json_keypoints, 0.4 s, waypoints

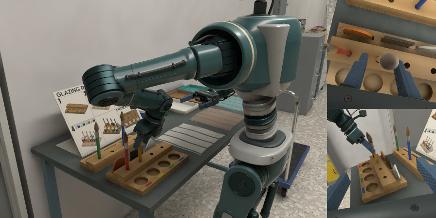R 329 -112 196, 25 96 -9, 97 -25 0, 110. L 351 212 127, 46 1 -89, 1 -100 0, 44. Base. Camera -287 925 614, 56 -75 -35, -80 -60 -1
{"right": {"points": [299.6, -228.1, 206.4, 266.5, -96.1, 195.8, 392.4, -128.5, 195.8]}, "left": {"points": [295.8, 211.6, 233.2, 351.3, 180.5, 126.6, 350.6, 244.1, 126.6]}, "base": [0.0, 0.0, 0.000]}

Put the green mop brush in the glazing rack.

{"right": {"points": [299.5, -228.0, 206.5, 266.4, -96.1, 195.8, 392.3, -128.5, 195.9]}, "left": {"points": [305.8, 215.5, 312.6, 341.6, 184.3, 197.9, 340.9, 247.8, 198.0]}, "base": [-0.1, 0.0, 0.000]}
